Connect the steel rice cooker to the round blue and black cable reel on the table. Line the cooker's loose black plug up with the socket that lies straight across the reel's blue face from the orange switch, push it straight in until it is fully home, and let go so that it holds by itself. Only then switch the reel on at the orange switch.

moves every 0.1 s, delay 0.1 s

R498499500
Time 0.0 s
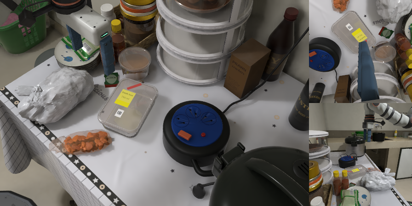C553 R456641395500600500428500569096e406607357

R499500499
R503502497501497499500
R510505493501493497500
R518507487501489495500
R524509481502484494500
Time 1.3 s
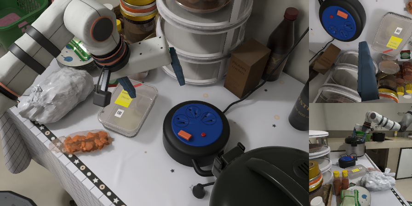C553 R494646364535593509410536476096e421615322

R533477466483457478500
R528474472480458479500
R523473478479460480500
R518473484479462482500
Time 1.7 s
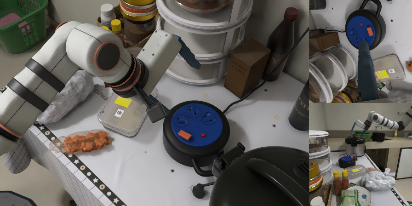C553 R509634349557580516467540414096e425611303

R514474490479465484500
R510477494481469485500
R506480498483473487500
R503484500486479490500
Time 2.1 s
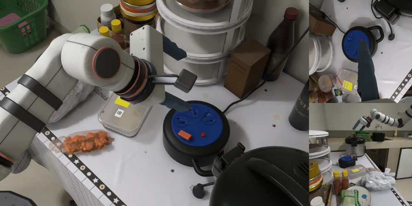C553 R514624346565572523520513403096e428603290

R501488501490485493500
R500492502493490495500
hold
R499499501499499499500
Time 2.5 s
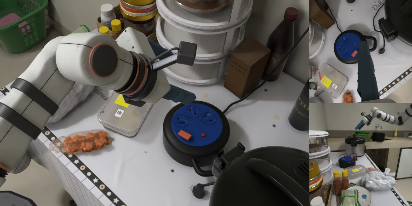C553 R515621346567570526536500407096e429600287

R499499501500500500500
hold
hold
hold
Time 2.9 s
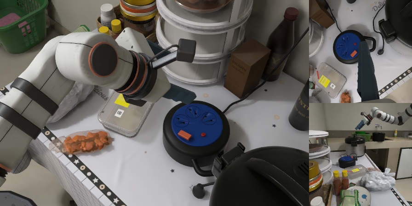C553 R515621346567570526536500407096e429600287

hold
hold
R498499501
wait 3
R499500500
R499503500e501502498
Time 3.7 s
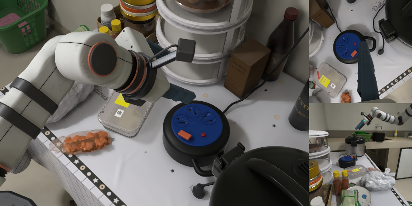C553 R514621346567570526536500407096e429600287

R499508501e501507498
R499513501e501512499
R499517501e500516499
R499521501e500519500
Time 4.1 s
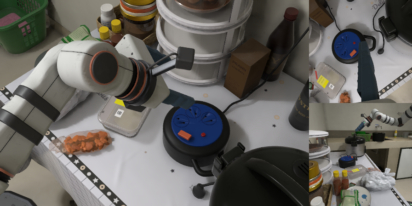C553 R514628346567570526537500407096e429605287

R499524501e499522501
R499523500e499521500
R499520500e500519499
R499519501e501518499
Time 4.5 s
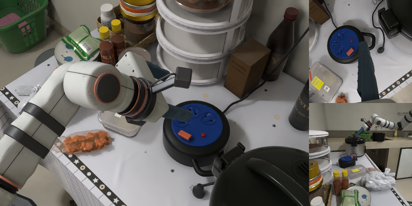C553 R514638346567569526536500407096e429615287

R499519501e501519499
R499520501e501520499
R499522501e500521499
R499520501e500520499
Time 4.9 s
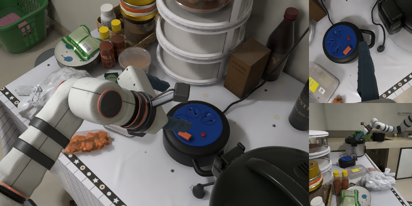C553 R514646346567569526537500407096e429624287

R499520500e500519499
R499519500e500519499
R499519501e501519499
R499519501e501520499
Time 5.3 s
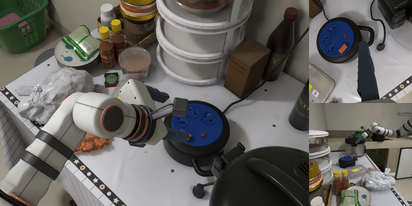C553 R514656346567570526536500407096e429633287

R499521501e500520499
R499520501e500519499
R499519500e500519499
R499519500e501519499
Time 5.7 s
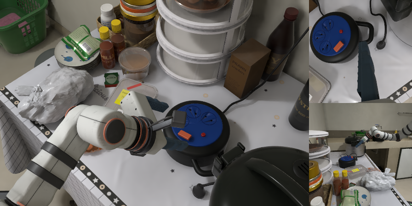C553 R514664346567570526536500407096e429642287

R499520501e501519499
R499521501e500520500
R499519501e500519499
R499518500e501518499
